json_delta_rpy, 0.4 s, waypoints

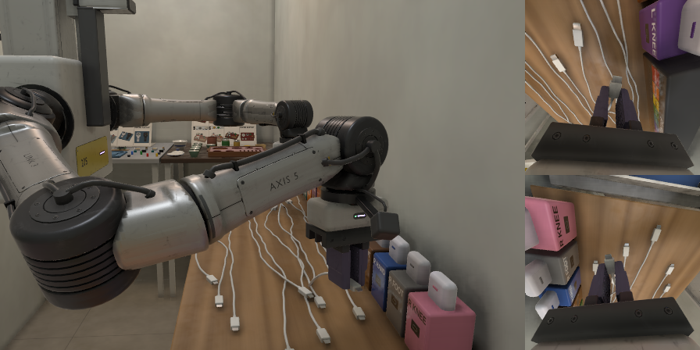R 545 -433 91, 2 -6 -100, -95 -31 0, 12. L 551 92 96, 0 1 -100, 89 -46 0, 15. Base. Camera 392 -934 333, 8 98 -21, 100 -8 1

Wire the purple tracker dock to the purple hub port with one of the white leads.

{"right": {"position": {"x": -24.4, "y": 79.5, "z": 16.4}, "rotation": {"roll": 0.1, "pitch": 0.4, "yaw": 23.7}, "grip": 0.00}, "left": {"position": {"x": -2.6, "y": -69.0, "z": 0.6}, "rotation": {"roll": -0.3, "pitch": 0.1, "yaw": -25.1}, "grip": 0.00}, "base": {"forward": 0.0, "left": 0.1, "turn_left": 0.0}}
